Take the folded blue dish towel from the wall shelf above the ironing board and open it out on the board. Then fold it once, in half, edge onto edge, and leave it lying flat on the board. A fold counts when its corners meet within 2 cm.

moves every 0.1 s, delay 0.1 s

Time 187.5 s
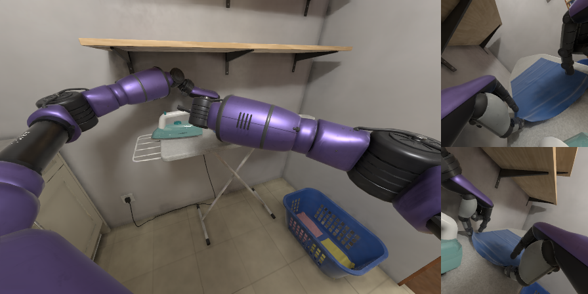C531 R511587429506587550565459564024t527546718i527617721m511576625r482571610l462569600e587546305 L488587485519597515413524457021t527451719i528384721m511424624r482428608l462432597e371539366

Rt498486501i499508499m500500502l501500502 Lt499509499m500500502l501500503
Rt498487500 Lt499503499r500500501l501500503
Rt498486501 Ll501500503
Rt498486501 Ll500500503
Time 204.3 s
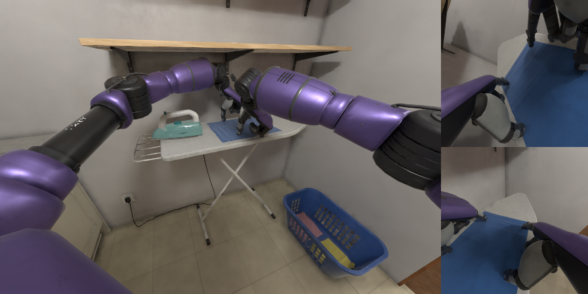C531 R536592442468588535592519535091t526543718i545744678m511576630r483570616l463568604e596536303 L515591497478594528407489464086t526457718i543267688m510423630r483429616l463431605e423528373

Li501495495
Li501494494
Li501493493
hold
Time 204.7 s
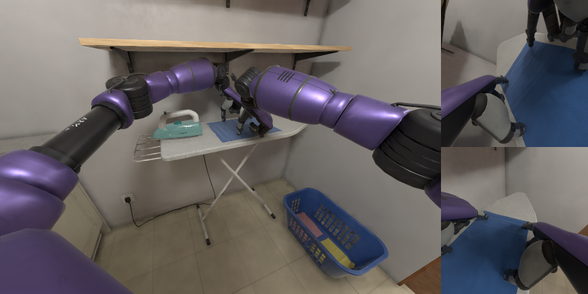C531 R536592442468588535592520535091t526543718i545744678m511576630r483570616l463568604e596536303 L515591497478594528407489464090t526457718i545259681m510423630r483429616l463431605e424528373

Li500498498
R500501499500500501500 L499500498500500501500
R500502499500500502500 L499501497500500502500
R500502498499500503500 L500502497499500503500
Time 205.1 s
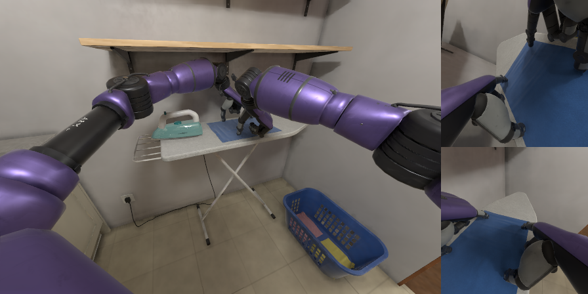C531 R536592442467588535591521535091t526543718i545744678m511576630r483570616l463568604e596536303 L515591497477593527407488464091t526457718i545256678m510423630r483429616l463431605e424528373

R500502498499499503500 L501502497499500503500
R500502499499499502500 L500502497499500503500
R500502499499500502500 L499501497500500503500
R497502498 L498501497
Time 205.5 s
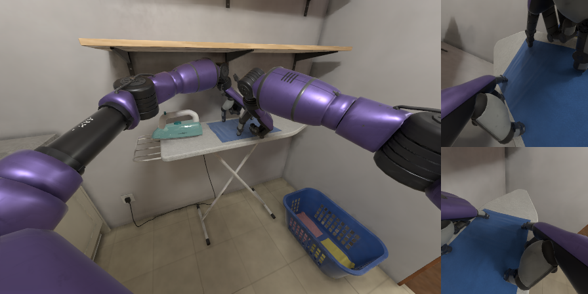C531 R536593442464587533591524535091t526543718i545744678m511576630r483570616l463568604e597538303 L515593497474593525408483465091t526457718i545256678m510423630r483429616l463431605e430528373

R496502497 L495500497
R492501496 L491500496500499501500
R489501495 L489500495
R487501495 L488500494
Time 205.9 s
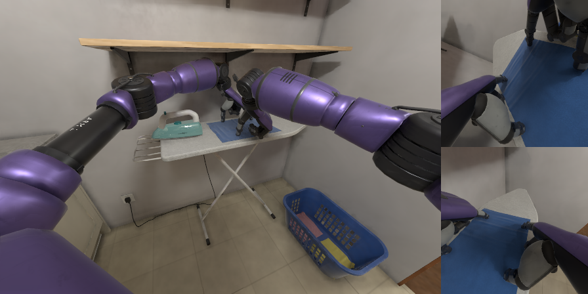C531 R534593441464587533591524535092t526543718i547746676m511576630r483570616l463568604e597538303 L513593496473593526408483464091t526457718i545255677m510423630r483429616l463431605e428528373

R487501495 L487500495
R489501495 L489500496
R491501495 L491500496
R494501497 L494500497
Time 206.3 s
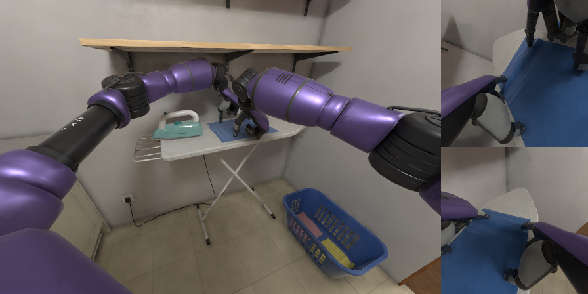C531 R530593440464587533591524535092t526543718i546746676m511576630r483570616l463568604e595538304 L509593494473593526408483464091t525457717i545255677m510423630r483429616l463431605e421527373

hold
R497501498
hold
R498501498 L499500499
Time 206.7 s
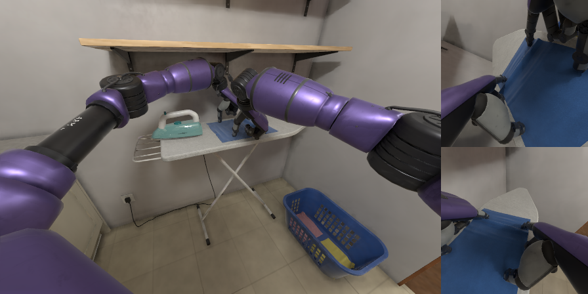C531 R530593440464587533591524535092t526543718i546746676m511576630r483570616l463568604e594538304 L508593494473593526408483464091t525457717i545255677m510423630r483429616l463431605e420527373

R501501499 L501500500
R504501500 L504500500
R507501502 L508501501
R510501503 L510501502
